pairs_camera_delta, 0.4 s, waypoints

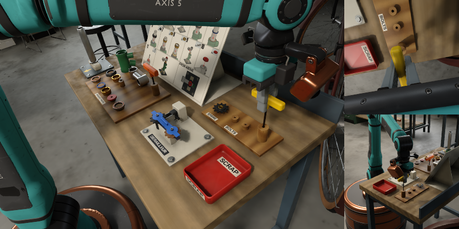R 217 -24 548, 15 76 63, 83 -45 34, 15. Camera 1291, -15 -76 -64

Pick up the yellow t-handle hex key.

position x=-5 y=-30 z=-26 rotation rx=+0.1 ry=+0.0 rz=+0.0 grip=-15
